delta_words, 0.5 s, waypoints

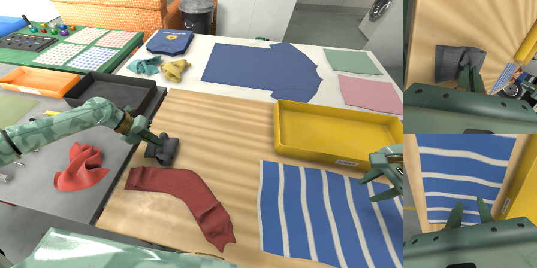R 421 423 156, 0 100 0, -14 0 99, 33. L -155 514 361, 66 75 -1, 75 -66 -1, 6. Base. Head 10 52. Camera 1405, 0 79 62, 100 0 0

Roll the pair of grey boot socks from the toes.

R right 0 tipaway 0 L right 7 up 6 tipaway 0 open 20 B500500500
